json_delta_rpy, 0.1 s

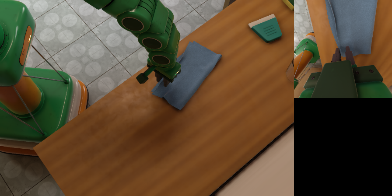R 690 -75 42, 0 0 -100, 86 -52 0, 19. Camera 726 -562 1073, -8 37 -92, 99 11 -4

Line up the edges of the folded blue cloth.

{"arm": {"position": {"x": -1.8, "y": 4.4, "z": 17.4}, "grip": 0.38}}
